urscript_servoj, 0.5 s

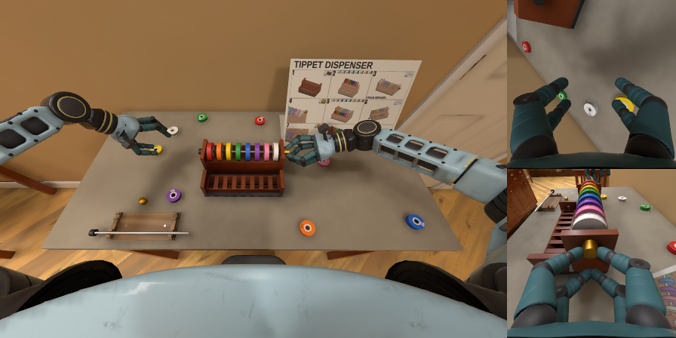R joints 65 62 -87 95 149 -51 -4, 464 -124 85, 1 91 -42, 100 -1 -1, 15, tips 19 -17 130, 19 14 130, -19 4 130, -19 -5 130. L joints 75 80 -83 100 108 -56 -41, 507 325 103, 31 -45 -84, -51 66 -55, 64, tips 19 40 131, 19 -40 131, -19 -40 131, -19 40 131. Torso joints 706. Base. Head 0 58. Camera 122 1 542, 53 0 -85, 0 -100 0
servoj([1.1264, 1.0861, -1.5210, 1.6572, 2.5983, -0.8876, -0.0704]) # right
rq_move(221) # right
set_thumb([0.019, -0.017, 0.130]) # right
set_index([0.019, 0.014, 0.130]) # right
set_middle([-0.019, 0.004, 0.130]) # right
set_ring([-0.019, -0.005, 0.130]) # right
servoj([1.3088, 1.3982, -1.4490, 1.7488, 1.8893, -0.9843, -0.7113]) # left
rq_move(109) # left
set_thumb([0.019, 0.040, 0.131]) # left
set_index([0.019, -0.040, 0.131]) # left
set_middle([-0.019, -0.040, 0.131]) # left
set_ring([-0.019, 0.040, 0.131]) # left
set_torso([0.706])
set_base([0.000, 0.000, 0.0000])
set_head([0.0013, 1.0138])

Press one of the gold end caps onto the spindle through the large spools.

servoj([1.1251, 1.0879, -1.5199, 1.6555, 2.6010, -0.8898, -0.0730]) # right
rq_move(254) # right
set_thumb([0.019, 0.007, 0.118]) # right
set_index([0.019, -0.024, 0.102]) # right
set_middle([-0.019, -0.033, 0.100]) # right
set_ring([-0.019, 0.032, 0.100]) # right
servoj([1.2287, 1.4279, -1.4469, 1.6597, 2.1330, -0.8707, -0.5815]) # left
rq_move(126) # left
set_thumb([0.019, 0.037, 0.131]) # left
set_index([0.019, -0.037, 0.131]) # left
set_middle([-0.019, -0.037, 0.131]) # left
set_ring([-0.019, 0.038, 0.131]) # left
set_base([0.000, 0.000, -0.0001])
